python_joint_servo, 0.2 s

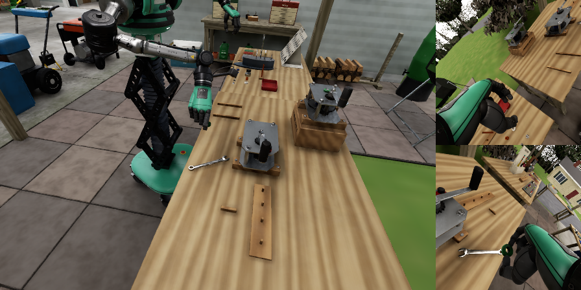R joints 24 77 -39 99 39 -86 105, 409 -534 1011, 0 0 -100, 14 -99 0, 12, tips 17 28 107, 18 64 108, 7 45 62, -10 42 56, -22 42 51. L joints -4 147 -11 135 -40 8 171, 381 252 1173, 0 0 -100, -91 42 0, 36, tips 15 -22 124, 24 -72 125, 7 -73 125, -10 -40 66, -21 -39 60. Torso joints 422. Base. Camera 547 -1174 1447, -11 78 -62, 98 18 5
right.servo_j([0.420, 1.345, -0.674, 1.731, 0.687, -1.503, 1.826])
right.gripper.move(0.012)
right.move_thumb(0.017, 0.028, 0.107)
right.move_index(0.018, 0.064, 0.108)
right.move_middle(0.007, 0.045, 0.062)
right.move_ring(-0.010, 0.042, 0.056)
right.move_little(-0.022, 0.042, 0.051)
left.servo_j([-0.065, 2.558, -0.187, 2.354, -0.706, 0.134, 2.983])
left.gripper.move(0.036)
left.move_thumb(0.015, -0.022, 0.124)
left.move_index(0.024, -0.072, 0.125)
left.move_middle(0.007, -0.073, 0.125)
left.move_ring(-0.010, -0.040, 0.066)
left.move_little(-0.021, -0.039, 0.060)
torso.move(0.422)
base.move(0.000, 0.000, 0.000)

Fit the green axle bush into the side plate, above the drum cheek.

right.servo_j([0.423, 1.341, -0.675, 1.729, 0.685, -1.505, 1.823])
right.gripper.move(0.000)
right.move_thumb(0.017, 0.031, 0.105)
right.move_index(0.019, 0.058, 0.105)
right.move_middle(0.007, 0.044, 0.063)
right.move_ring(-0.011, 0.043, 0.056)
right.move_little(-0.021, 0.042, 0.050)
left.servo_j([-0.069, 2.557, -0.185, 2.351, -0.706, 0.135, 2.983])
left.gripper.move(0.035)
left.move_index(0.024, -0.071, 0.125)
left.move_middle(0.006, -0.073, 0.125)
base.move(0.001, 0.000, 0.002)
